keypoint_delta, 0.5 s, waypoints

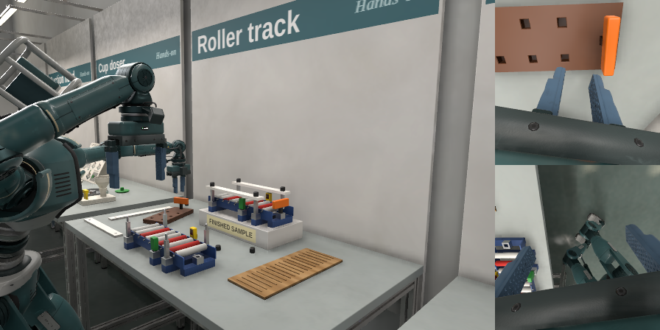R -231 128 754, 0 100 0, -56 0 -83, 110. L -326 342 1684, 0 100 0, 62 1 78, 30. Base. Camera 468, 0 13 99, 100 -1 0

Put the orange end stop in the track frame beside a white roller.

R500500500 L498521549490501508512501495 B500500500
